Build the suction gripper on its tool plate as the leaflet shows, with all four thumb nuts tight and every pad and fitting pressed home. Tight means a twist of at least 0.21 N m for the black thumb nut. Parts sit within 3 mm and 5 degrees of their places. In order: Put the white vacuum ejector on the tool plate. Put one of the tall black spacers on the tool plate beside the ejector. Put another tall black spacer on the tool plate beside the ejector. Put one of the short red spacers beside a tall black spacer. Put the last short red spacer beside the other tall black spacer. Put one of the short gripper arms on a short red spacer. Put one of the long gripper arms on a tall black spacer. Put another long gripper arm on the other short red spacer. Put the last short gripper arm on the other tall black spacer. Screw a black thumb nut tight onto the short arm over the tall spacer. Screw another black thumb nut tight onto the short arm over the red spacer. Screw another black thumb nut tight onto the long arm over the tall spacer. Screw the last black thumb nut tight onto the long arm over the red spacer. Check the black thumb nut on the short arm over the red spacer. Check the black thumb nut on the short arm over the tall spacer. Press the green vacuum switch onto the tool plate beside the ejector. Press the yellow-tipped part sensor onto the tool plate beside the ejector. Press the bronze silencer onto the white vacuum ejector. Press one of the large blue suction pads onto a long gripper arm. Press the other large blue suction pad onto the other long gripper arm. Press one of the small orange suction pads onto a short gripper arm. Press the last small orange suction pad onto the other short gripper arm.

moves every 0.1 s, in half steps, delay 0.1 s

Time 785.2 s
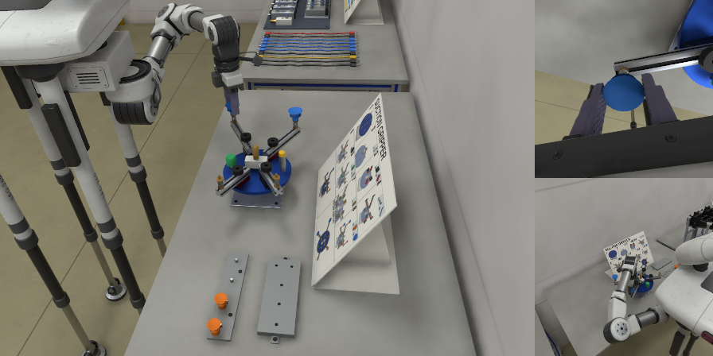C539 R467662532500600500539500408040e418621606

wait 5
R501500498
hold
hold
R500500500
hold
hold
hold
R500500500500500500514
hold
hold
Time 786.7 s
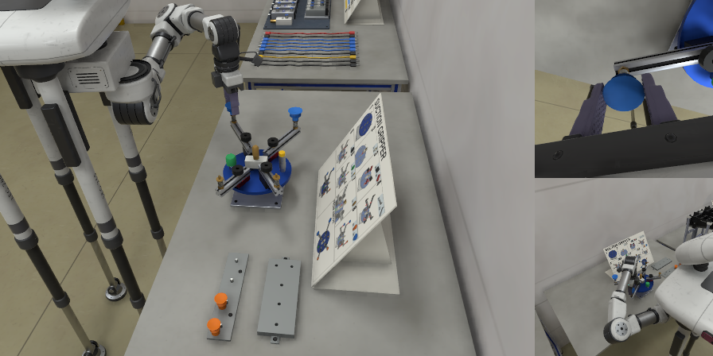C539 R467662532500600500539500408040e418621606

hold
hold
hold
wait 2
R500480498
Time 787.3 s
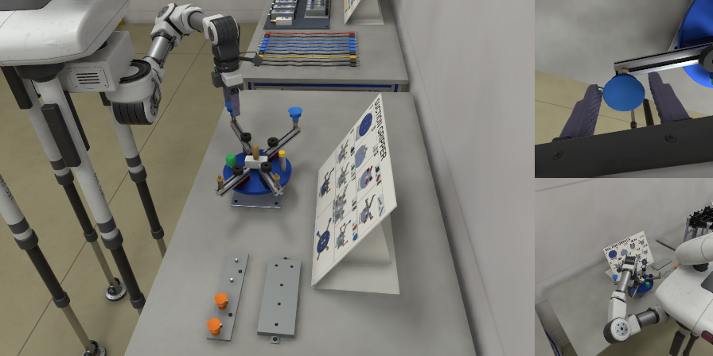C539 R467662532500600500539500408054e418621606

R500460494
R502456468
R503466437
R500484411e563440457
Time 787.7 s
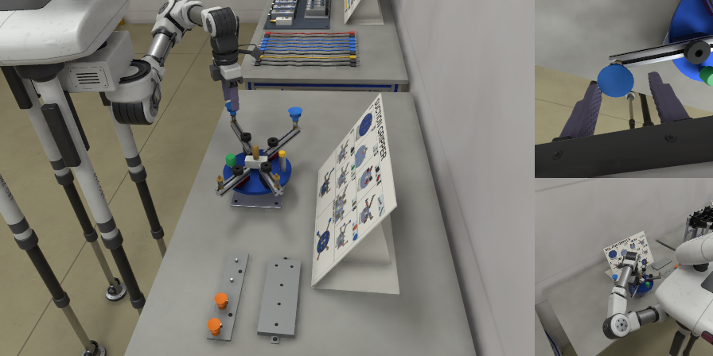C539 R467655528500600500539500408054e420617604

R497500400e585456452
R498508395e606480446
R502508396e621502438
R501508397e620510428
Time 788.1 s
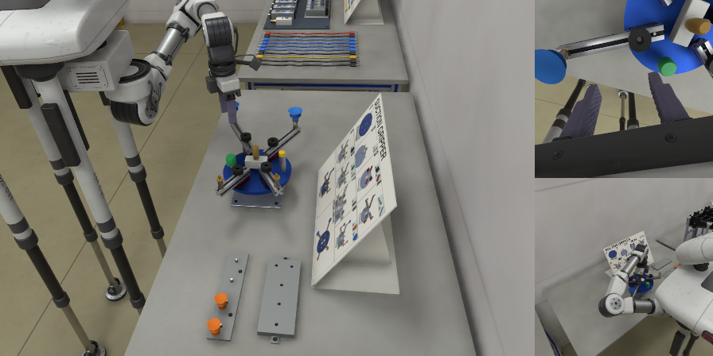C539 R467654505500600501539501408054e444609591

R498510393e615510417
R498510395e609514408
R501508397e592508406
R501506397e585514398
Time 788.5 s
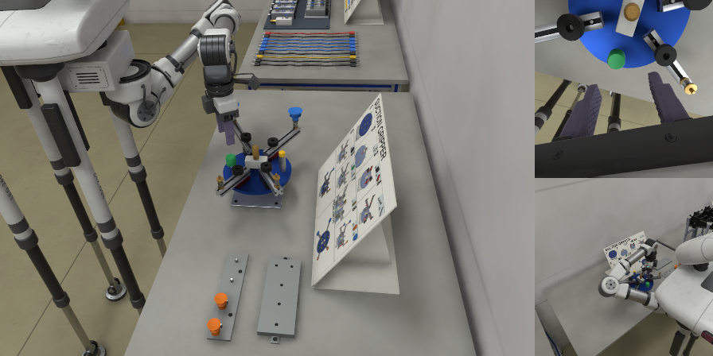C539 R467656486500600501539501408054e461610577

R500506395
R498506395e556496395
R499508397500500500496e553512394
R501510397e547518391
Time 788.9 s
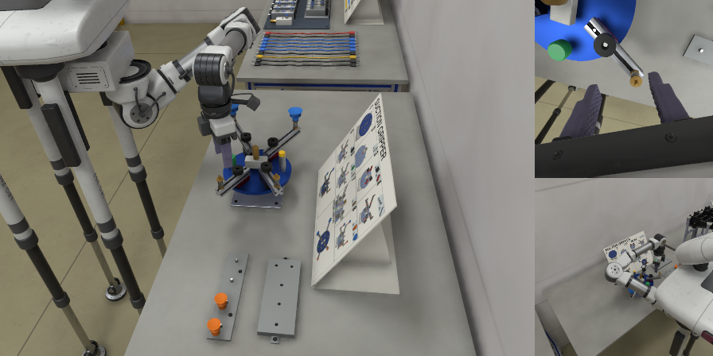C539 R466657461500600501539501408054e479611550

R504512394498500500489
R503514392498500499500
R504518394498500499494
R505522398
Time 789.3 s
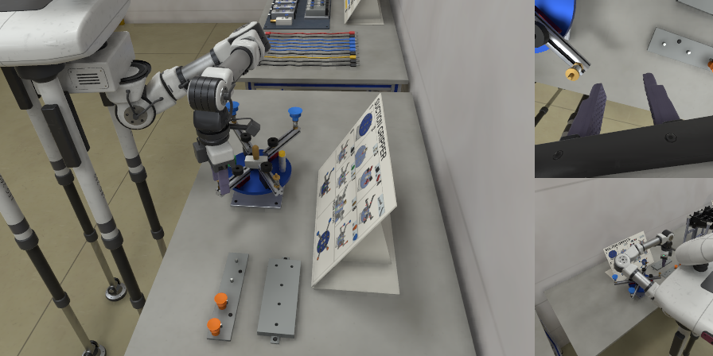C539 R467660442500600501539501408042e483612533

R504524402
R500526403
R498530403
R500532401
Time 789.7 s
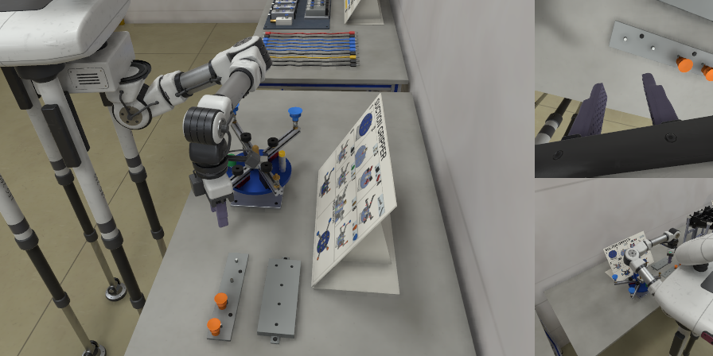C539 R467666419500600501539501408042e484614507

R502532401
R502534402
R502542409
R503564429
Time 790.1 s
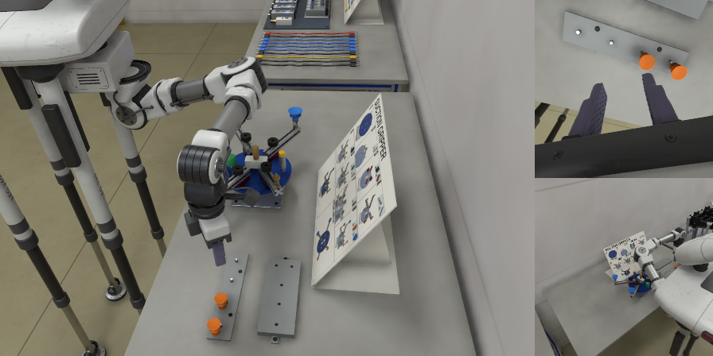C539 R467672401500600501539501408042e482618492

R503584454
R503590481
R503582497
R503560503
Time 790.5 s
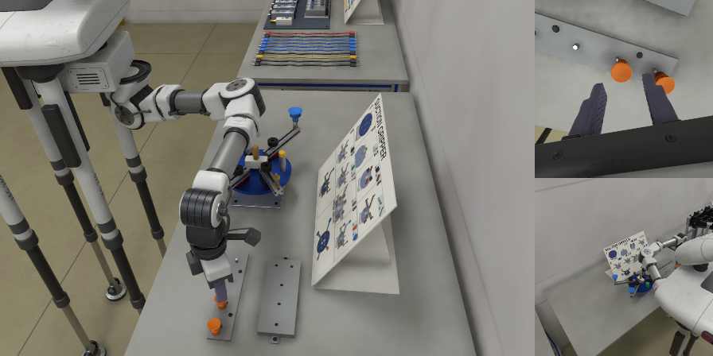C539 R467691393500600500539500408042e481629482

R500540502
R500526502
R500522502
R500516502
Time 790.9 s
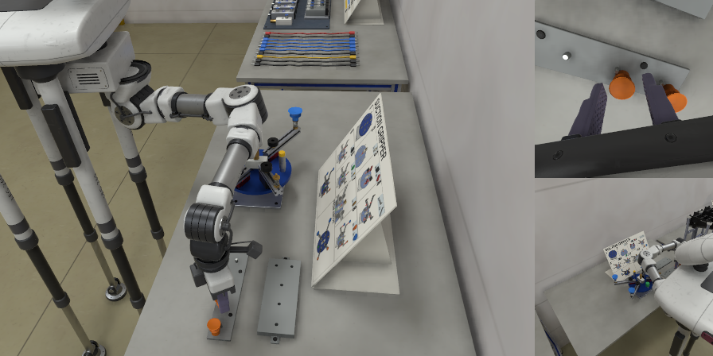C539 R467697393500600500539500408042e481631482

R500510500
R500506498
R498506499
hold
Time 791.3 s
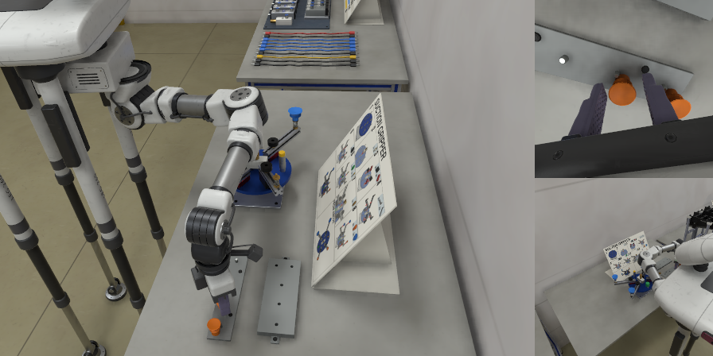C539 R467699393500600500539500408042e482633482

R500502498
hold
hold
hold
R501500504500500500491
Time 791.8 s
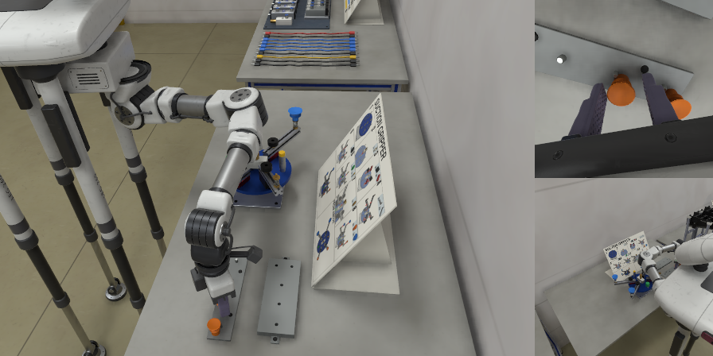C539 R467700393500600500539500408042e481633482

hold
R501498504
hold
hold
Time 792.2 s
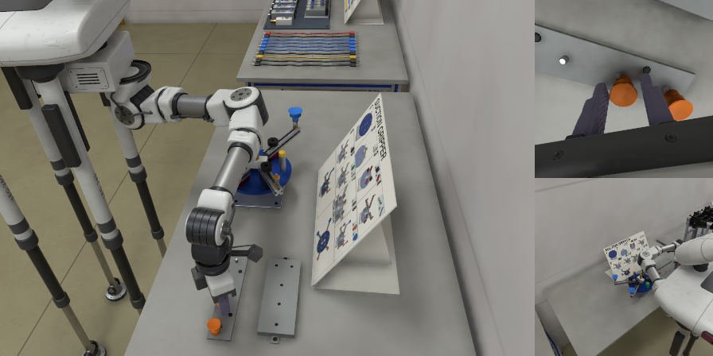C539 R467700394500600500539500408033e482633483

hold
hold
hold
R500500500500500500467
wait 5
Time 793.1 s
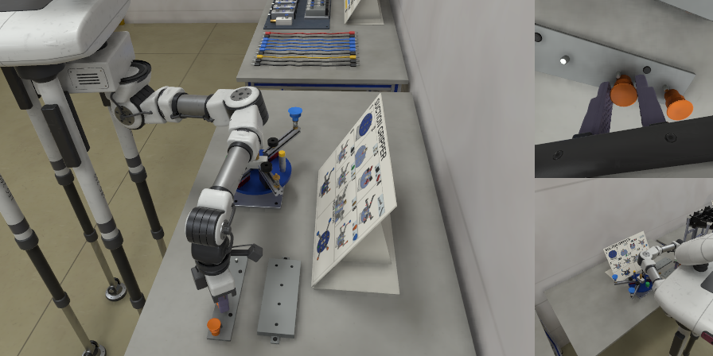C539 R467699394500600500539500408027e482633483

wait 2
R501478498
R501454498
R500426500
R501410506
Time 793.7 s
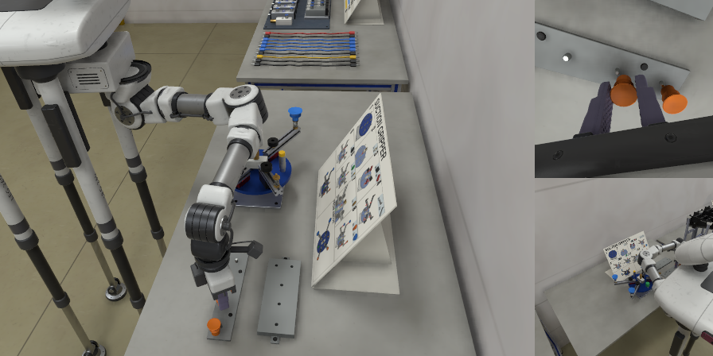C539 R467693393500600500539500408026e481629483

R505400513502502500500
R512404524502506500500
R522416544500508500500
R530430562500510500500
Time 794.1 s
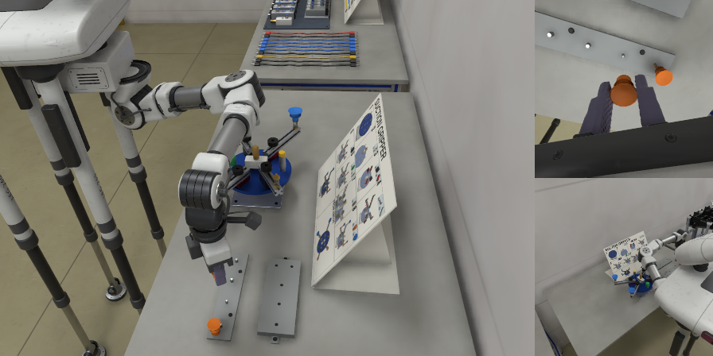C539 R468674397500600500537500407026e481619488

R536442576500512500500
R536448577502514501500
R537452579502516501500
R537454581500516500500
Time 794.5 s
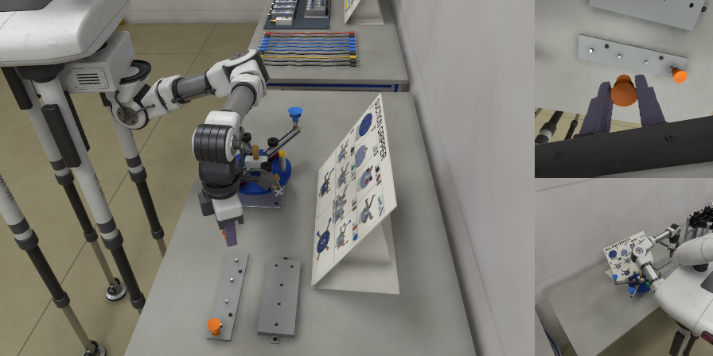C539 R475663410500600500530500404026e483615500

R540458583500516500500
R541462587502514500500
R545472588502516500500
R548482591500516500500
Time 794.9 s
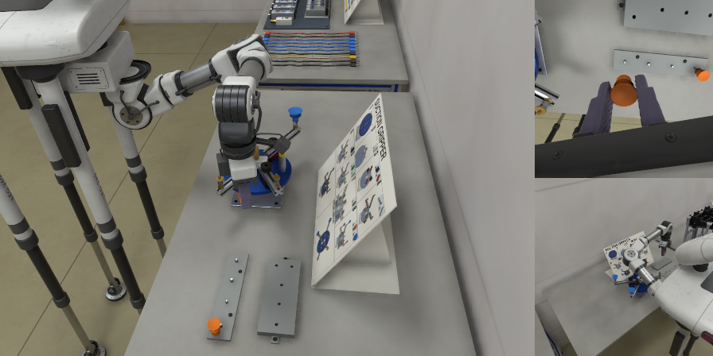C539 R483654427500600500519500402026e484613516

R549490595500516502500
R546496593502516501500
R542500582502516500500
R538502567502514500500
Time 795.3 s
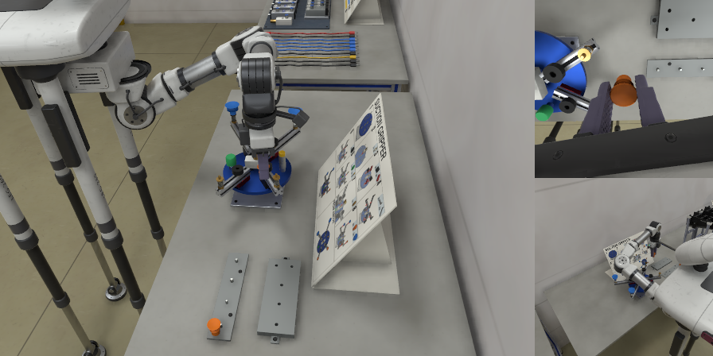C539 R493651447500600500507500400026e484615534

R528506545500508500500
R517510525500504500500
R507512511
R503512503
